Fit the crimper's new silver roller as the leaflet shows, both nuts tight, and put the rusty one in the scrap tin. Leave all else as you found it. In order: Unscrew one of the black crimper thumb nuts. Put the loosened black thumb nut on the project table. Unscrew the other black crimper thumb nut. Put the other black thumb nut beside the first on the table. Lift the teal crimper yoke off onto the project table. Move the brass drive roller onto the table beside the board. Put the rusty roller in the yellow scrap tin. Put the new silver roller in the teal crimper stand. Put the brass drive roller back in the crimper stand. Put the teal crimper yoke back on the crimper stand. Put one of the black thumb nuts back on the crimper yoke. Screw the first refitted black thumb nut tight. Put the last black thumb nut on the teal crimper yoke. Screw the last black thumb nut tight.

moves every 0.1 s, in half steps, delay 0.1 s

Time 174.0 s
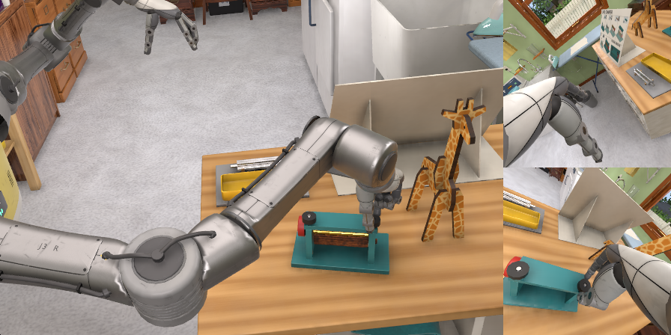C533 R546662445499600500549500587017t515527634i516574636m507547576r489544571e463622373 L437623585500600500402500482104t509510633i525388635m506387635r489387631e345625607

R497498497500550500500m500500502
R497498497500560500500m500500502
R499498499500562500500m500500502
R499500499499564499500
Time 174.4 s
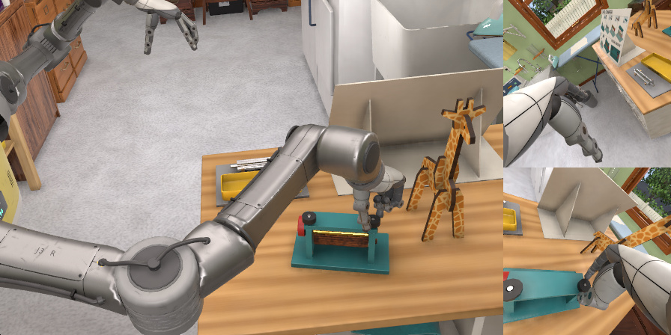C533 R546662445499600500576501565017t515527634i516574636m507547579r489544571e462624369 L437623585500600500402500482104t509510633i525388635m506387635r489387631e345625607

R499500499499564499500
R497500497500564500500
R497500497500564500500
R499498499497558500500
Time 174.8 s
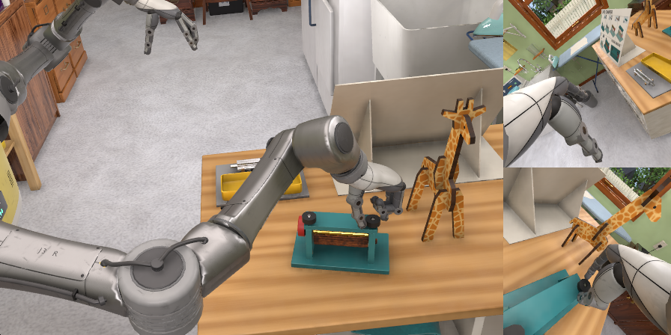C533 R546662445499600501597501523017t515527634i516574636m507547579r489544571e462626373 L437623585500600500402500482104t509510633i525388635m506387635r489387631e345625607

R499498499497534500500
hold
R497500497500502500500
R497498497
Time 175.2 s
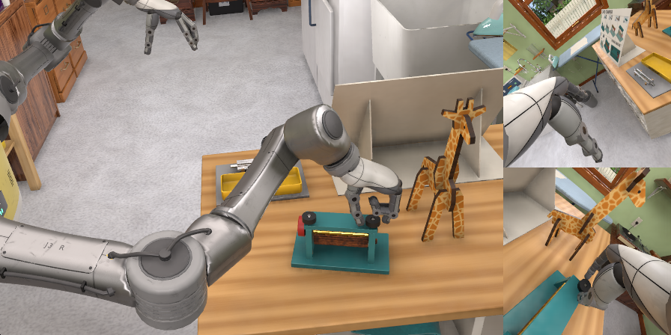C533 R546662445499600500600501502017t515527634i516574636m507547579r489544571e463626376 L437623585500600500402500482104t509510633i525388635m506387635r489387631e345625607

hold
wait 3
Rt501503500i500497500
Rt501506500i500494500
hold
